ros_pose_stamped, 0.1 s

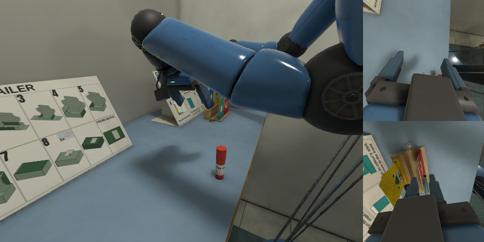R 586 -406 150, 0 0 -100, -98 -22 0, 26. L 433 97 202, 3 -64 -77, -98 -15 9, 85. Base. Camera 126 468 321, 65 -68 -35, -73 -69 -2
right_pose: {position: {x: 0.5861, y: -0.4060, z: 0.1497}, orientation: {x: -0.781, y: 0.625, z: -0.001, w: 0.001}}
right_gripper: {position: 0.0260}
left_pose: {position: {x: 0.4329, y: 0.0965, z: 0.2022}, orientation: {x: 0.723, y: -0.600, z: 0.230, w: 0.254}}
left_gripper: {position: 0.0852}
base: {forward: 0.0000, left: 0.0000, turn_left: 0.000}

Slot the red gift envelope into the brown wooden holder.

right_pose: {position: {x: 0.5482, y: -0.4148, z: 0.1668}, orientation: {x: -0.781, y: 0.625, z: 0.000, w: 0.001}}
left_pose: {position: {x: 0.4324, y: 0.0966, z: 0.2024}, orientation: {x: 0.722, y: -0.601, z: 0.231, w: 0.253}}
base: {forward: 0.0001, left: 0.0000, turn_left: 0.000}
